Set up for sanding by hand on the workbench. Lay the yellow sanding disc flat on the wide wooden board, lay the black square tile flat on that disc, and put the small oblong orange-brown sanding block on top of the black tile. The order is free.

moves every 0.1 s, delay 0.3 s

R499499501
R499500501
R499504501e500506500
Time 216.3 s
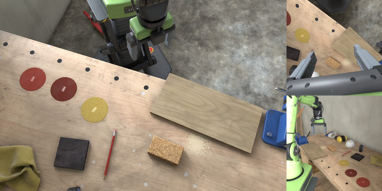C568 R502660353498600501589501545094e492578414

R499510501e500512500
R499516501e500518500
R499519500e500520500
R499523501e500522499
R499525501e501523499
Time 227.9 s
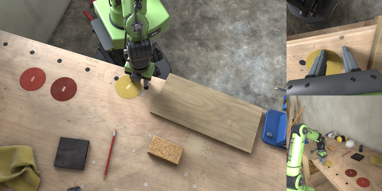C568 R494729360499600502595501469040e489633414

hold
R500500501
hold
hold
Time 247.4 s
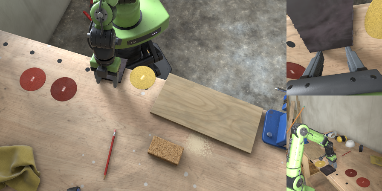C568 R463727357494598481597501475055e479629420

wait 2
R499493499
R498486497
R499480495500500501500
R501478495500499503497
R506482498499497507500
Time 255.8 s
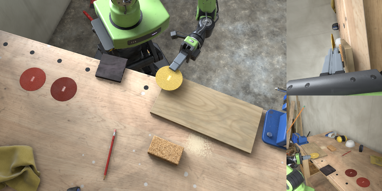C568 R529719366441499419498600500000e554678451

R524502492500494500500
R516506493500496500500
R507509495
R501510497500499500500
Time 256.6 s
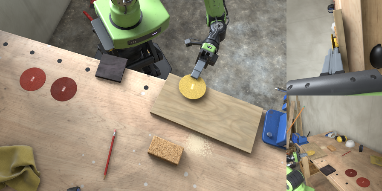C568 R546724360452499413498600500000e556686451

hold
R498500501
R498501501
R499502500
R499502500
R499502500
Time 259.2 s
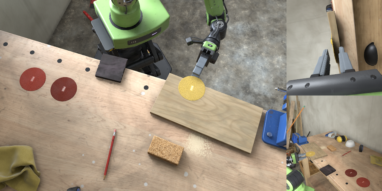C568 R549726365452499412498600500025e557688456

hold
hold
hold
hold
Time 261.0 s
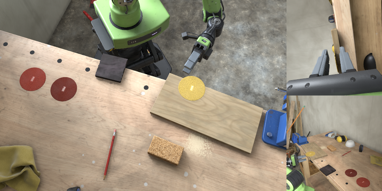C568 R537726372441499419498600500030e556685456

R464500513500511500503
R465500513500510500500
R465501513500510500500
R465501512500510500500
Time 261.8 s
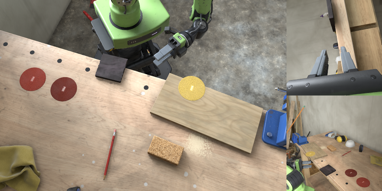C568 R507728381420498440498600500033e555680449

R471501505500506500500
R478501504500505500500
R484500503
R490499502500502499500
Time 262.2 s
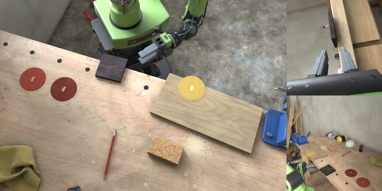C568 R493728384414499448498600500033e554678442

R496499501
hold
hold
R499499500
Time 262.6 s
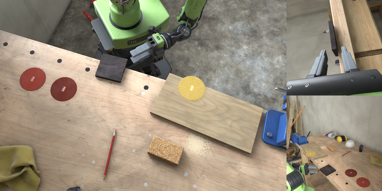C568 R487729385412499452499600500036e554678440

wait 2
R497499499
R495499498500500500497
R493499497
R491499496
R489499495
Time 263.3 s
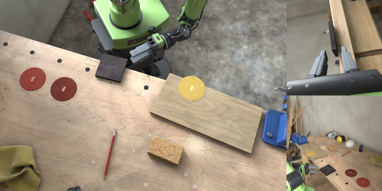C568 R487729384412499452499600500036e554678439

R488499494
R488499495
R489498496500500500497
R492498496
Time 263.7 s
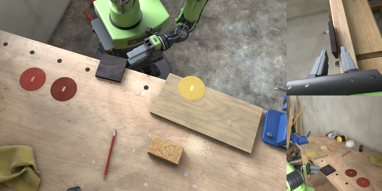C568 R483729382412499452498600500033e553679436

R494499497
hold
hold
hold
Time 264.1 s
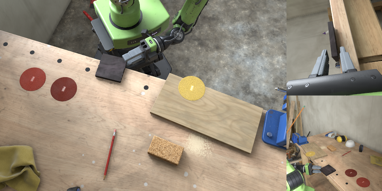C568 R480728380412499452498600500030e553680433

R499499500500500500470
hold
hold
R499499501
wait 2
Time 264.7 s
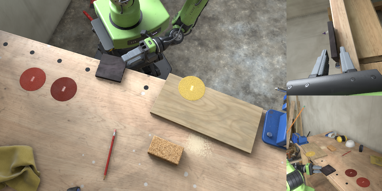C568 R479728380412499452498600500026e553680433

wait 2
R498497500
R498495500
R499493501
R499491501
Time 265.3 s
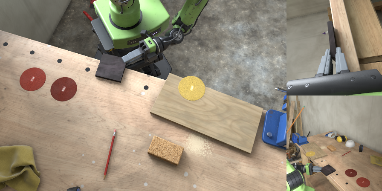C568 R479728380412499452498600500013e553680433

R499490500
R499489500
R499490501
R499490501
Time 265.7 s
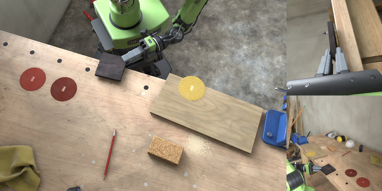C568 R479726380412499452499600500013e552676433

R498492500
R498494500
hold
hold
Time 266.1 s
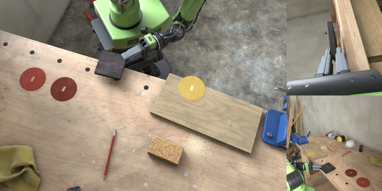C568 R480722380412499452499600501013e551673434

hold
Re503503508
Re507509520
Re509513528
Re509517531
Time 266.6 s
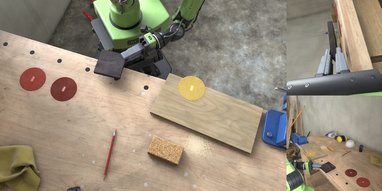C568 R479721380412499452498600501013e551673436

Re509520532
Re508523531
Re506525529
Re505528528
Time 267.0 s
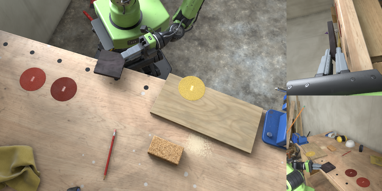C568 R479721380412499452498600500013e555680448

Re503530525
Re502532524
Re501536521
R500497500e500535518
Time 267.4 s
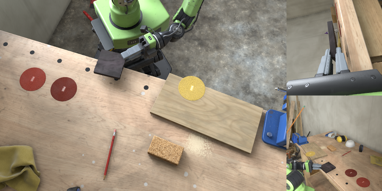C568 R479721380412499452498600500013e557691459

R504498499e499521511
R509497498
R514493495
R518493493
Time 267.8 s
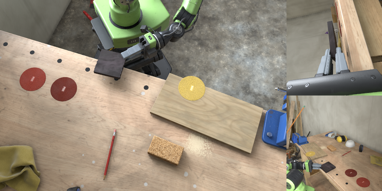C568 R480721380412499452499600500013e557704466

R522493492
R525492492
R527493491
R527496491
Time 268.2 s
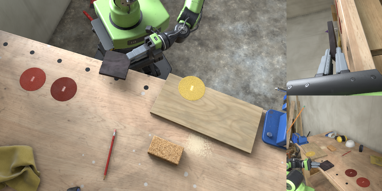C568 R487719378412499452499600501013e557702467

R527498491
R527498491
R528498491
R527499491
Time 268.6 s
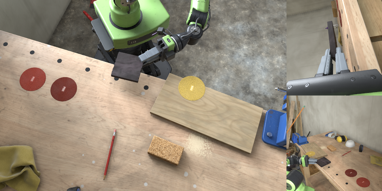C568 R499717374412499452499600501013e557701466

R527499491
R527499491500501500500
R527499492
R527499492
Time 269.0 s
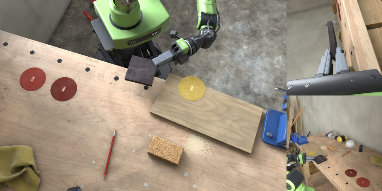C568 R512717370412499452498600501013e557703462

R527499492
R527498491
R527498491
R527499492
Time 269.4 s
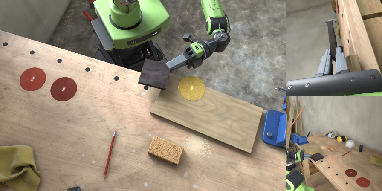C568 R524717366412499453499600501013e558705457

R527499492500501501500
R527499492
R527499491
R526499492
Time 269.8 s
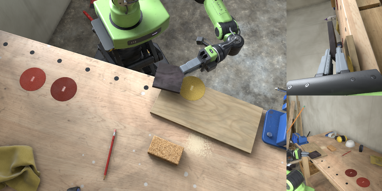C568 R537717363412499453499600501013e558709449

R523501492499500500500
R520504492
R515506494
R509505496
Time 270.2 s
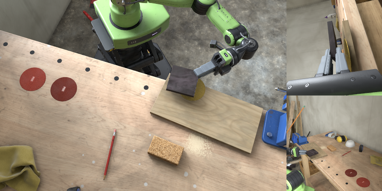C568 R549717359411499454498600501013e557712436

R503503498
hold
hold
hold
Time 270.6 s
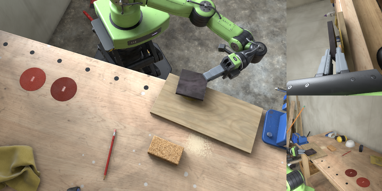C568 R555720357411498454498600500013e555715427

hold
R499500501
R499502501
R498503501
R498502500
R499502501
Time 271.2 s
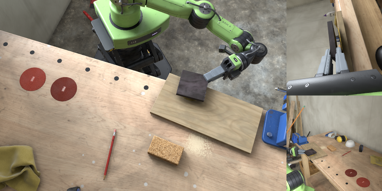C568 R555721357411498454498600500013e555715426

hold
R498500501
hold
R498498500
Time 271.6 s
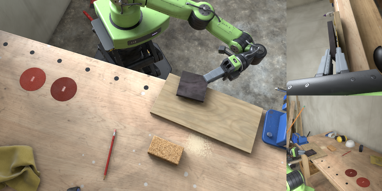C568 R555723357411498454498600500013e554716426

hold
hold
R498500501
hold
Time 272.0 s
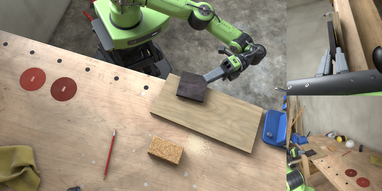C568 R555723357411498454498600500013e554716426

R499501501
hold
R498499500
hold
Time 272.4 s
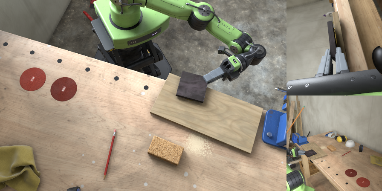C568 R555723357411498454498600500013e554716425

hold
hold
R498499501500500500519
hold
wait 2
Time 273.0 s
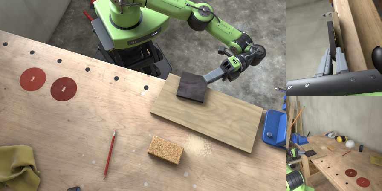C568 R555724357411499454498600500013e554716425

hold
hold
hold
hold
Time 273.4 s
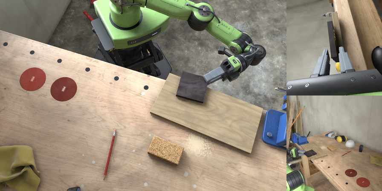C568 R555724357411498454498600500032e554716425

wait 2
R499498503500498500500
R500498507500497500500
R502498512500495499500
R503499514500493499500
R502498515500492500500
R501497514500490500500
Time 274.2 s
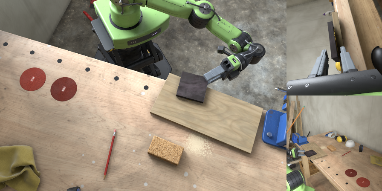C568 R556724359412498452498600500032e556716433

R498497510500489500500
R495497506500488500500
R493496502500487500500
R493495501500486500500
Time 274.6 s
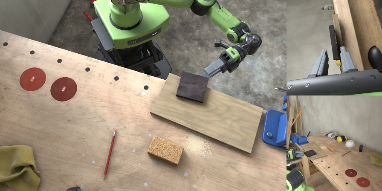C568 R557723364420499440498600500032e558714450

R493495501500486500500
R493496501500486500500
R493496501500486499500
R493496502500487499500e493493527
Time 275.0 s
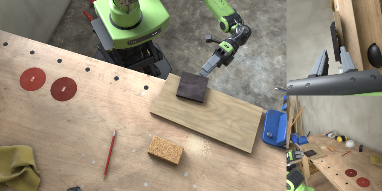C568 R555722366432498426498600500032e557709465

R493496502500488500500
R494496501500489500500
R495497501500491500500
R496497501500494500500
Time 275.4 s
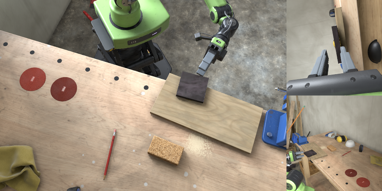C568 R552721366448499414498600499032e554706476

R498498501500497500500
hold
hold
R498499500
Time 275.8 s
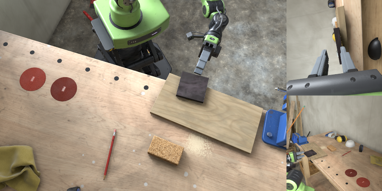C568 R551720367459498409498600499032e552705480

R497499498
R497498496
R497498495
R497498496
R497499496
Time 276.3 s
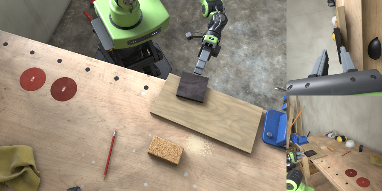C568 R550720366459498409498600499032e553705480

R497499496
R497499496
R497498496
R497498496
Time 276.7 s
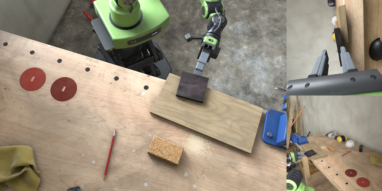C568 R550720364459498409498600499032e553705478

R497499496
R496499496
R496499496
R497499496
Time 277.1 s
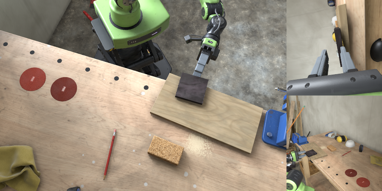C568 R549720363459498409498600499032e554705477

R497499496
hold
R498499499
hold
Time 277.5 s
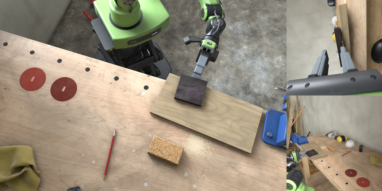C568 R548720361459498409498600499032e554705475

hold
R499498499
R498497498
R497497498
R497497498
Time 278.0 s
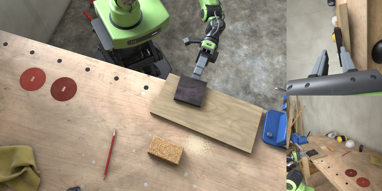C568 R548720360459498409498600499032e554705475

R498498498
hold
hold
hold
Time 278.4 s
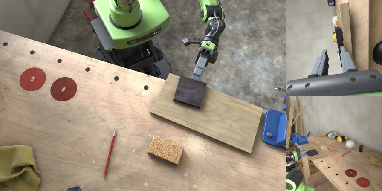C568 R547719359459498409498600499032e555705474

hold
R498499499
R498498498
R497498497
R497499497
R497499498
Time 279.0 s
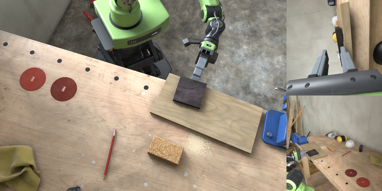C568 R547719359459498409498600499032e555705474

R498499498
R498499498
R498499498
hold
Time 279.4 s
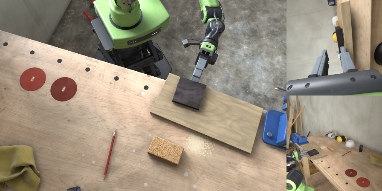C568 R547719358459498409498600499032e555705473

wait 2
R498499499
R498499498
R497499497
R497499497
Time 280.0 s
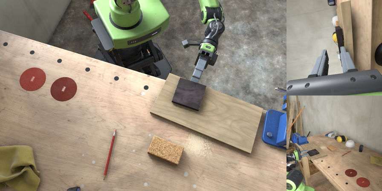C568 R546719357459498409498600499032e555705472

R499499500
hold
hold
hold
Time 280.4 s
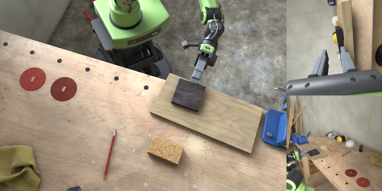C568 R546719356459498409498600499032e555705472

hold
R499499501
hold
R500496503
R501491506500500499504
R501485508501500499500
R501480509502499499507
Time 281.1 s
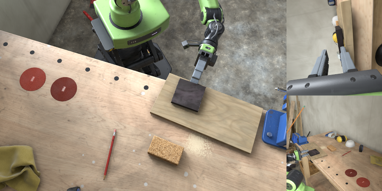C568 R546719356459498409498600499032e555704472

R498480505505498496500
R495482499508497493503
R491484494510497491500
R491486492511496491500
